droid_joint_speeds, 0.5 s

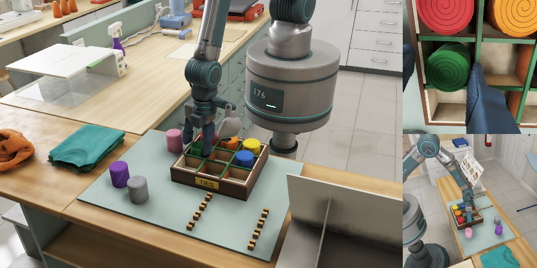R joints -6 45 112 0 23 1, 529 50 77, 0 0 -100, -9 100 0, 64. Torso joints 355. Base. Camera 1172 685 703, -59 -60 -53, -70 72 -4

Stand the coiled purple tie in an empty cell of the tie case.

[0.04, -0.12, -0.11, 0.00, 0.23, -0.05, 0.29, 0.000, 0.000, 0.000, 0.000]
